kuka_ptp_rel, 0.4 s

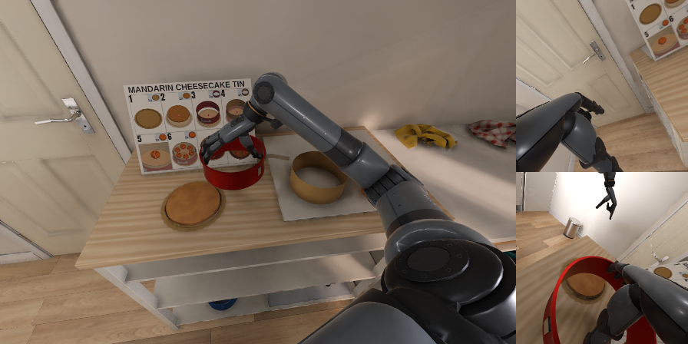R joints 37 54 -16 107 88 -86 -27, 567 -200 131, 0 0 -100, 34 94 0, 96, tips 18 -26 114, 32 130 106, 6 131 108, -20 127 106. L joints 15 90 -10 119 71 -62 38, 563 381 154, 0 0 -100, -100 0 0, 66, tips 17 11 123, 28 -100 125, 6 -44 75, -13 -40 67. Torso joints 636. Base. Head -28 43. Camera 124 -39 516, 65 -34 -68, -47 -88 0

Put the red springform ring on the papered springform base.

R: PTP_REL {A1 6.68, A2 -6.89, A3 -6.67, A4 -6.80, A5 2.45, A6 -3.53, A7 -11.83}
L: PTP_REL {A1 0.05, A2 -0.02, A3 -0.04, A4 0.00, A5 -0.02, A6 -0.03, A7 0.01}
L: GRIP(66.7)
